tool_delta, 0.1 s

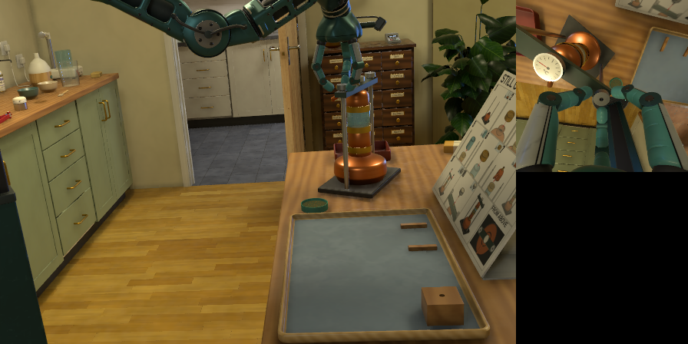R 165 224 1297, 0 100 -1, -41 -1 -91, 34, tips 0 -26 152, 22 13 153, -21 12 152. Base. Camera 484, -3 30 95, 100 9 0

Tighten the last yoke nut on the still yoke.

R501499500501500446501t500500500i500500500m500500500 B500500500
